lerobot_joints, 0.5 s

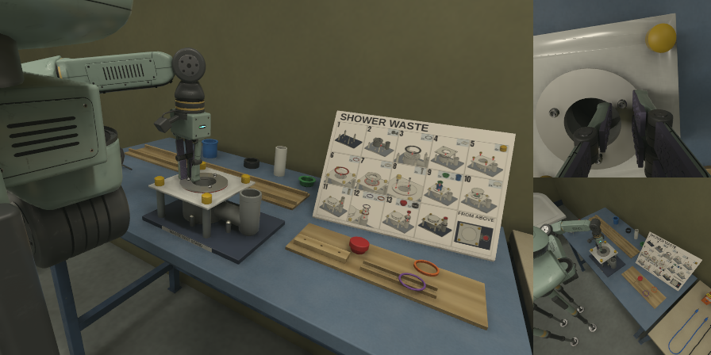R joints -85 105 67 126 64 99 142, 557 106 970, 0 0 -100, 15 99 0, 20. Torso joints 618. Base. Camera 40 -398 1252, 81 46 -37, 52 -85 7
{"j1.pos": -84.6, "j2.pos": 105.2, "j3.pos": 66.7, "j4.pos": 125.9, "j5.pos": 64.1, "j6.pos": 99.1, "j7.pos": 142.1, "grip.pos": 16, "t1.pos": 618.3, "forward.pos": 0.0, "left.pos": 0.0, "turn_left.pos": 0.0}

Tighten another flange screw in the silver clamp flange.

{"j1.pos": -88.5, "j2.pos": 110.6, "j3.pos": 69.2, "j4.pos": 126.2, "j5.pos": 61.3, "j6.pos": 93.4, "j7.pos": 76.4, "grip.pos": 16, "t1.pos": 618.9, "forward.pos": 0.0, "left.pos": 0.0, "turn_left.pos": 0.0}
